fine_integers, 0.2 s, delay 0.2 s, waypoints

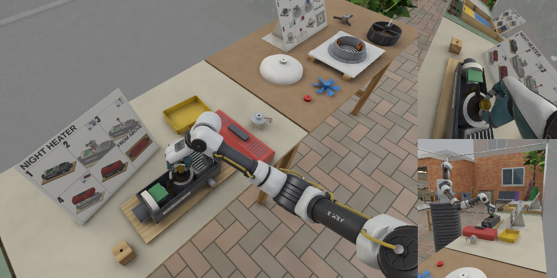R 562 -403 138, 0 -2 -100, 89 47 0, 11, tips 16 29 124, 15 65 125, 7 45 63, -10 42 56, -22 42 51. Base. Camera 314 2 931, 19 -56 -80, -95 -31 -1
56246,-40272,13793,16190,26793,-185,1111,1571,2869,12373,1497,6482,12518,669,4478,6295,-1017,4239,5598,-2175,4159,5098,0,0,0

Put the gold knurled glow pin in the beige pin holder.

56246,-40272,13793,6532,30711,-30,0,1507,4591,11863,1807,4550,11879,663,4422,6339,-1036,4253,5576,-2111,4100,5106,10,-7,-7
